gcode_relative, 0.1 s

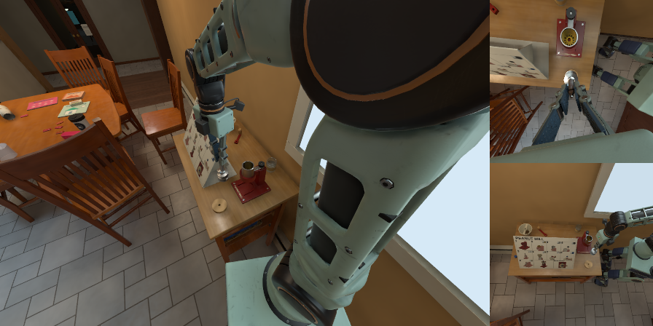R 391 156 301, -1 0 -100, -76 -65 0, 14. Base. Head -8 48. Camera -2 124 699, 67 -9 -74, -13 -99 0

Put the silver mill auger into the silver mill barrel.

G91 G1 X6.7 Y-12.4 Z6.0 A0.0 B0.1 C-2.7 S6.6
